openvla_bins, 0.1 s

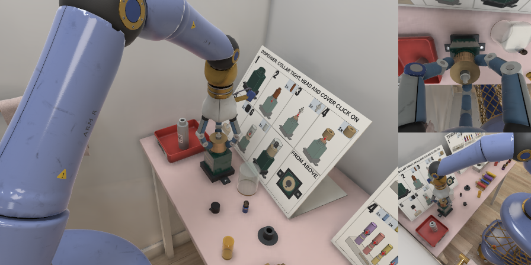R 51 20 790, 1 77 64, -7 64 -76, 41, tips 0 -28 145, 27 11 146, -21 18 145. Base. Camera 641, -1 -77 -64

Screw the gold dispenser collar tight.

128 128 128 128 128 128 48 128 128 128 127 129 128 127 126 128 128 128 128
